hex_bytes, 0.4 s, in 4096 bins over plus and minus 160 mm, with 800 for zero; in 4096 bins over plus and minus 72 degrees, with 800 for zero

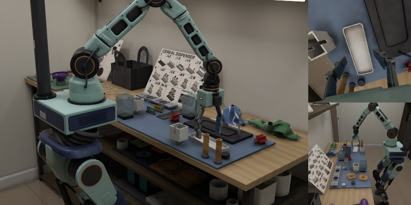R 230 602 1499, 0 100 0, 85 0 53, 92. Base. Camera 669, 0 30 95, 100 -1 0

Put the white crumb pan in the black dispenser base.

80480397480080080055F800800800
